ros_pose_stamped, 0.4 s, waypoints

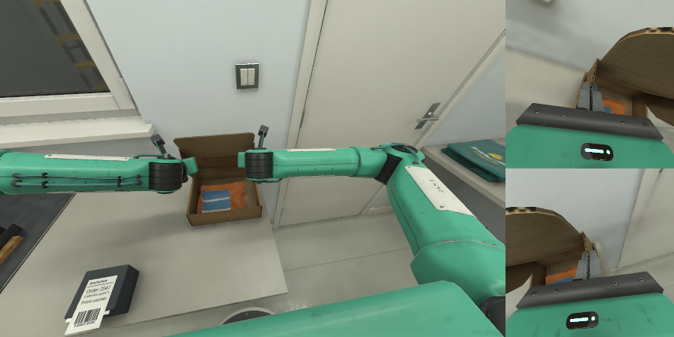R 621 -89 241, 82 -7 -57, -12 -99 -6, 3. L 619 162 238, 82 6 -57, 13 -99 8, 3. Base. Camera 137 -12 645, 72 -11 -69, -15 -99 0
right_pose: {position: {x: 0.6214, y: -0.0892, z: 0.2413}, orientation: {x: 0.882, y: -0.068, z: 0.466, w: 0.003}}
right_gripper: {position: 0.0027}
left_pose: {position: {x: 0.6189, y: 0.1622, z: 0.2384}, orientation: {x: 0.884, y: 0.075, z: 0.462, w: 0.006}}
left_gripper: {position: 0.0027}
base: {forward: 0.0000, left: 0.0000, turn_left: 0.000}

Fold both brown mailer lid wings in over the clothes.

right_pose: {position: {x: 0.6024, y: -0.0876, z: 0.2213}, orientation: {x: 0.852, y: -0.065, z: 0.519, w: -0.001}}
right_gripper: {position: 0.0042}
left_pose: {position: {x: 0.6003, y: 0.1610, z: 0.2172}, orientation: {x: 0.856, y: 0.073, z: 0.512, w: 0.012}}
left_gripper: {position: 0.0042}
